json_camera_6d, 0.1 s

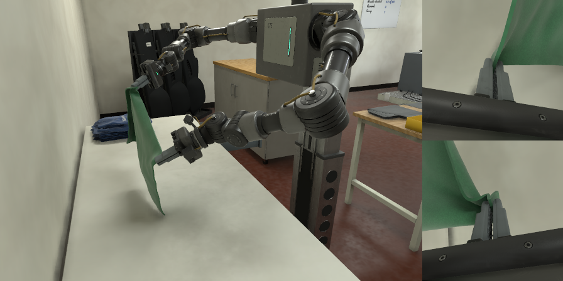R -305 -219 1195, -58 62 -53, -26 -76 -60, 4. L -157 60 907, -88 48 8, 39 61 69, 3. Base. Camera 1446, -2 -93 -36
{"right": {"position": [-0.305, -0.219, 1.195], "rotation": [0.769, 0.212, -0.603, -0.262, -0.756, -0.600], "gripper": 0.004}, "left": {"position": [-0.157, 0.060, 0.907], "rotation": [-0.283, -0.638, 0.716, 0.389, 0.606, 0.694], "gripper": 0.003}, "base": [0.000, 0.000, 0.000]}

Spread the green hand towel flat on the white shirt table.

{"right": {"position": [-0.304, -0.206, 1.208], "rotation": [0.810, 0.198, -0.552, -0.255, -0.729, -0.635], "gripper": 0.000}, "left": {"position": [-0.156, 0.041, 0.892], "rotation": [-0.229, -0.574, 0.786, 0.424, 0.669, 0.611], "gripper": 0.000}, "base": [0.000, 0.000, 0.000]}
